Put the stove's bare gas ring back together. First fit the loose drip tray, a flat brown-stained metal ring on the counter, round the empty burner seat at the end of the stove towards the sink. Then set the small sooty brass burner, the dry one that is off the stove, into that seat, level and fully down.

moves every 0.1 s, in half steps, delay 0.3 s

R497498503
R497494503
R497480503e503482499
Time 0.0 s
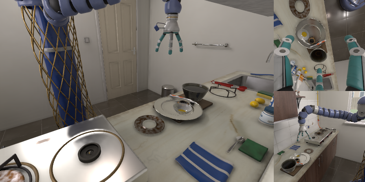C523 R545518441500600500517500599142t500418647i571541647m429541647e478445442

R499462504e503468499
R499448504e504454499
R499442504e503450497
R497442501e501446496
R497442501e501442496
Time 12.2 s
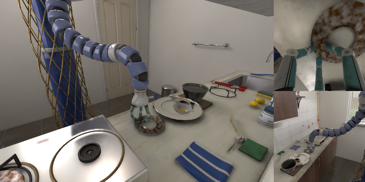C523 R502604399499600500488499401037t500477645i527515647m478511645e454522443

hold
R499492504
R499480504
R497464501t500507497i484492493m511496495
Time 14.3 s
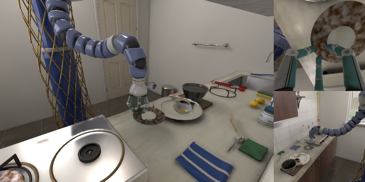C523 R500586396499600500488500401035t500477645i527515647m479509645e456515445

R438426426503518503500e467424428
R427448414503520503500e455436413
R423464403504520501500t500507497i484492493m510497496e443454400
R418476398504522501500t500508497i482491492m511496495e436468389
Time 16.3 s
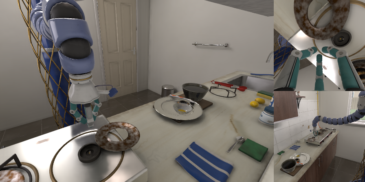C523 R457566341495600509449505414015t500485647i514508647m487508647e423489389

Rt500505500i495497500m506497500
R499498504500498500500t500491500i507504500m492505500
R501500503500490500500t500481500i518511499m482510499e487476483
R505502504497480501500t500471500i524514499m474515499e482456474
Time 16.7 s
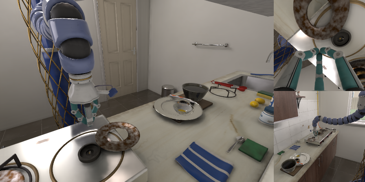C523 R457566341495600508449505414003t500491647i509505647m492504647e423489390

R506504507497470501500t500478500i521512500e479442471
R505504508496464501500t500486499e487452478
R509506510496460501500t500495499e498464489
R511506510496456501500e505472493
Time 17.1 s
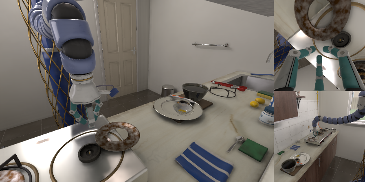C523 R458566341495600508453504412033t500474647i521512647m479512647e422486388

R514508509496452501500
R512508509496450501500
R514506507496450501500
R514510514496450501500
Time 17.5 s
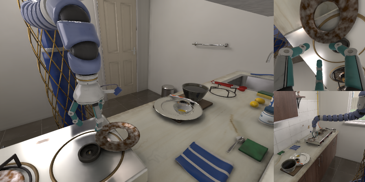C523 R460568342492600504474502404061t500461646i534519647m467519647e421479386

R515508512496452501500e516472502
R514506509496452501500e515474499
R510506508497456501500e516478497
R512506507496460501500e510492502
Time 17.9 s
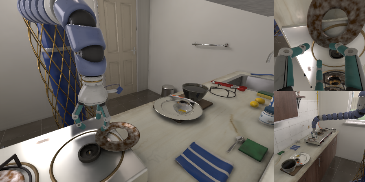C523 R462570343491600499502500400062t500461646i534519647m467519647e423475386

R508504507497466501500
R506502507496472501500
R505500504498482499500
R501498503
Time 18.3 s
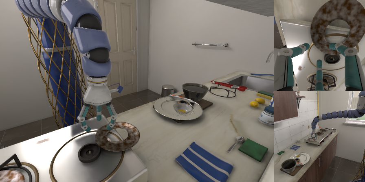C523 R465572344491599495528498404062t500461646i534519647m467519647e425471387

hold
hold
hold
hold
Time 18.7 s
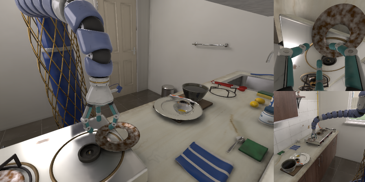C523 R466572344492599493540496408062t500461646i534519647m467519647e426470388

hold
hold
R497496501
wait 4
R499500504
R499504504
R498506506498500499500
R499508504
R496508505
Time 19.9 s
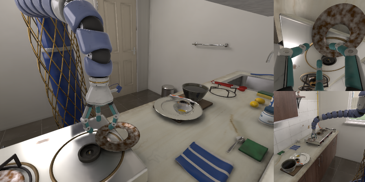C523 R465572344492599493540497408062t500461646i534519647m467519647e426470388

R496510505
R496510505
R497510503499498497500
R499510504
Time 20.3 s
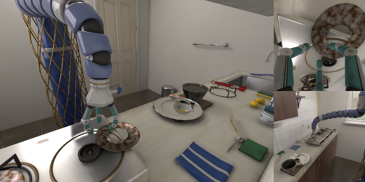C523 R465574344492599492540496408062t500461646i534519647m467519647e426471388

R497510503
R499510504
R497510501
R497510501
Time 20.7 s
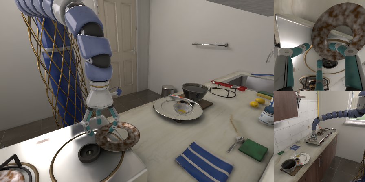C523 R465576344493599492540495409062t500461646i534519647m467519647e425472388

R497510501
R497510501
R497508501
R497506501
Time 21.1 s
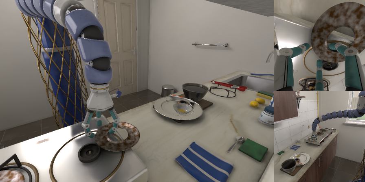C523 R465578344493599492541495409062t500461646i534519647m467519647e426473388

R497496503
R497496503
hold
hold
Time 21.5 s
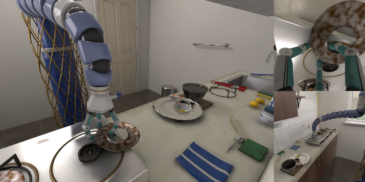C523 R465580344494599491541495409061t500461646i534519646m467519647e426474387

Ri500501500
hold
Rt500505500i496498500m505497500
hold
Rt500505500i496497500m505497500
Rt500505500i496497500m505497500
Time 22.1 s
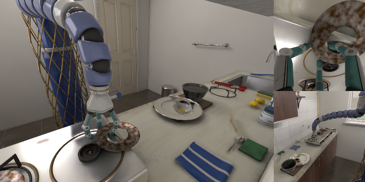C523 R465580344493599492541495409062t500461646i534520647m467519647e426474387

Rt500505500i499499500m505497499
Rt500505500m501500499
Rt500505500i500501500
Rt500502500i494497499m505498499
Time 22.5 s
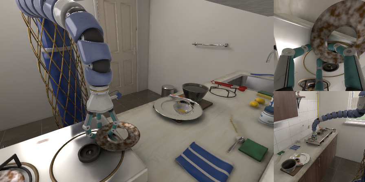C523 R465580344493599491541495409050t500468646i530517647m472516647e426474387

Rt500506497i487493496m512494496
Rt500510496i481489493m518490494
Ri484490494m514493495
Rt500507498i488493496m509496497
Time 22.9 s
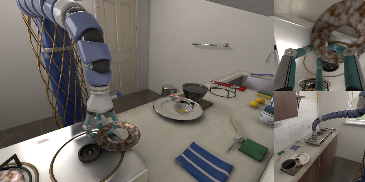C523 R465580344493599491541495409046t500471647i530518647m474515646e426474387

Rt500504499i487493496m510497496
Rt500505498i486492495m511497495
Rm512497495
hold
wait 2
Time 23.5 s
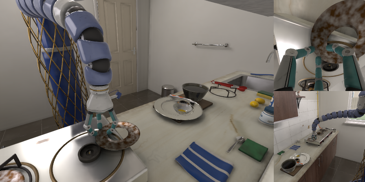C523 R465579344493599492541495409035t500477644i526515646m479509645e426474387

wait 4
R497490501
R494480500
R489466494501502503500
R483456487
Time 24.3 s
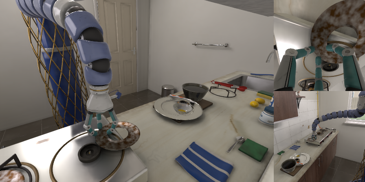C523 R465579344494599492541495409035t500477644i526515646m479509645e426474387

R472456473505502504500
R456464456507500505500
R439476439511500506500
R427486426511502506500
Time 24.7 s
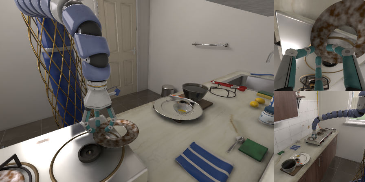C523 R463574343492599492540496408035t500477644i527515646m479509644e425471387

R430494430510502508500
R438498443508502507500
R456498458506500507500
R467496473
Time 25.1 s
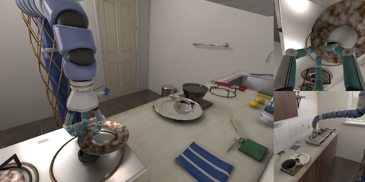C523 R454571332489599498539503408035t500477644i527515646m479508644e421471380

R481498489
hold
R497498501
hold
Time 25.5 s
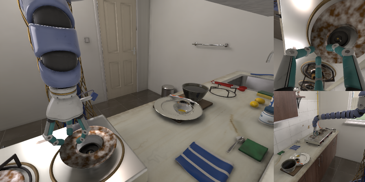C523 R446571325486599502539508408034t500477644i527515646m479508644e420474374

hold
hold
hold
hold
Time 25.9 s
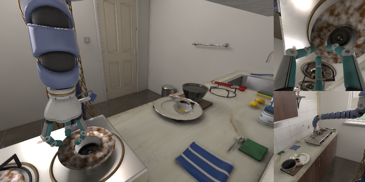C523 R446571325486599502539508408034t500477644i527515646m479508644e421474374

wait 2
R497500503
R495502502
R495506502499500497500
R496508501
R497508501
R497508503499500497500
R497508503
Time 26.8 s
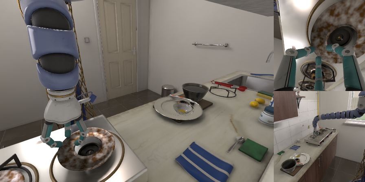C523 R446572324486599502539507408034t500477644i527515646m479508644e420475374

R497510503
R497510503
R499510504
R497508503
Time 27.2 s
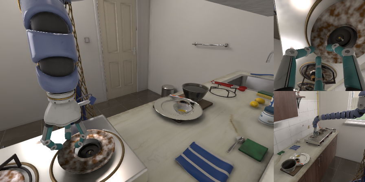C523 R446574324487599501539506408034t500477644i527515646m479508644e420476374

R497508503
R497508503
R499508504
R499506504
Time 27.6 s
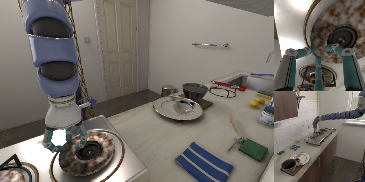C523 R445576324487599501539506408034t500477644i527515646m479508644e420478374

R497496503
hold
hold
hold
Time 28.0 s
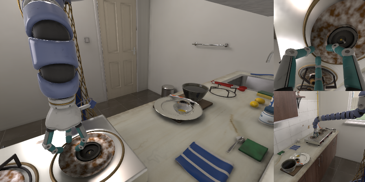C523 R445577324487599501539506408034t500477644i526514646m479508644e420479374

hold
R499496504
hold
Rt500502499i489495496m507499497
Rt500495501i497499499m499504500
Rt500490502i503502500m492508502
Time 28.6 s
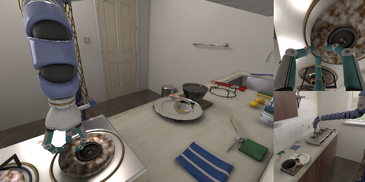C523 R445577324487599501539506408034t500477644i526514646m479508644e420479374

Rt500489503i504503501m490510503
Rt500492502i505504501m490509503
Rt500497501m495504501
R501498503t500499500i505504501m499501500
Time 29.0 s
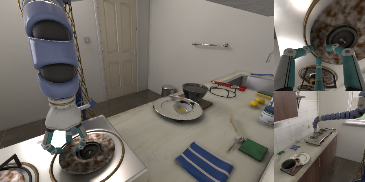C523 R445577324487599501539506408042t500470646i527515646m476512645e420479374

hold
hold
R499498504i506504502m501499500
Ri506505502
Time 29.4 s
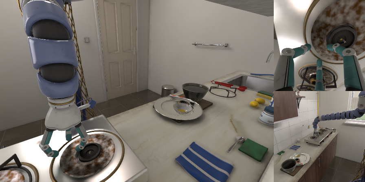C523 R445577324487599501539506408052t500465647i528516646m469518647e420479374

Ri507505502
Ri507505502
hold
Ri508506502
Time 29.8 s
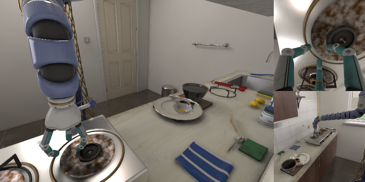C523 R445577324487599501539506408052t500465647i528516646m470517647e420479374

R501500503e504522508
Ri509506502e504536512
Re505544517
R501500503e507542515
Re509538516
Ri509506502e512534515
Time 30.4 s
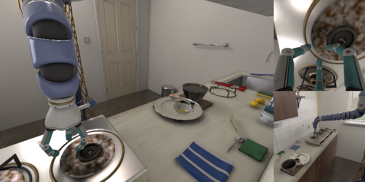C523 R445577324487599501539506408052t500465647i529517646m470517647e420481375

Re516530510
hold
Re515522506
hold
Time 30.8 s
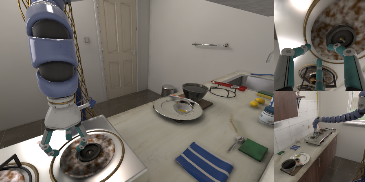C523 R445576324488599501539506408053t500465647i529518646m470517647e420487378

Ri509504502e513516505
Ri509504502
R502496507e512512507
R503482510i509504502
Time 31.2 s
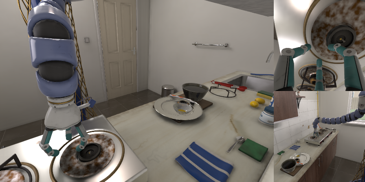C523 R445576324488599501539506408054t500465647i530518647m470517647e422492380

R513466517496500499500
R526450529491500495500i503500500e512512543
R539446540487500489500i495497499e511512562
R549454552485500484500i493496499e515514582
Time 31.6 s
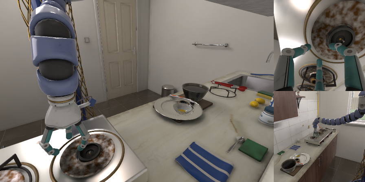C523 R446575325488599501539506408058t500465647i535521648m470517647e423495382

R557468559483502481500i494497499e528526591
R564478564482502479500
R566488569482502479500
R568494570480502478500
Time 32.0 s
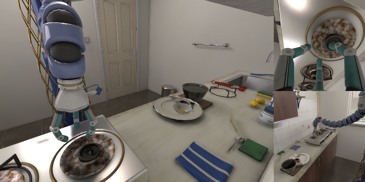C523 R452568331494600494539497408055t500465647i532518647m470517647e426498392

R574498578480502478500
R583500586481502476500
R593498594483504477500
R598502600489504479500
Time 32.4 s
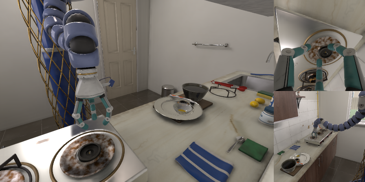C523 R464566341507598484537482409054t500465647i530517647m470517647e433505411

R599498596493504485500e549508603
R598504598500504489500e547498586
R598502598505504493500
R599500596505504493500
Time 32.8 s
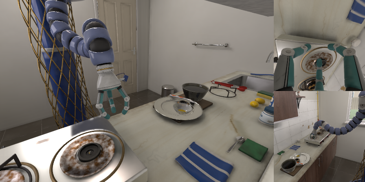C523 R480566356519595475532470410054t500465647i530517647m470517647e442511432

R600500594505504493500
R601502597507504492500
R600504594507504494500
R597504595507504494500
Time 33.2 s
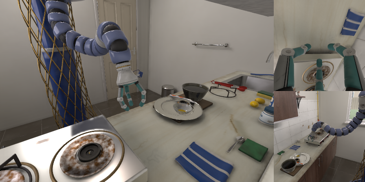C523 R496567372523595477529471409054t500465647i530517647m470517647e449511445

R598504593507504494500
R599504596507504492500
R599506596507504492500
R598506598507504492500e525486526
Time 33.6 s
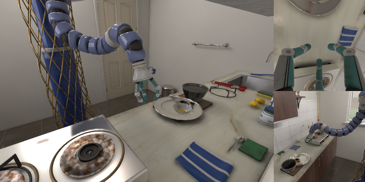C523 R513568387525595479526473407054t500465647i530517647m470517647e456510454

R597506595507504492500e526484516
R598506598508504495500e528480506
R597506595508504495500e531482496
R599506596508502495500
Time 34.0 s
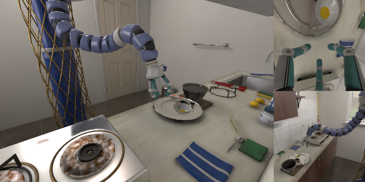C523 R530569403528594482522476406054t500465647i530517647m470517647e461508460

R598516593508502495500
R594526592509502493500
R581542581507502494500
R565552566505502491500
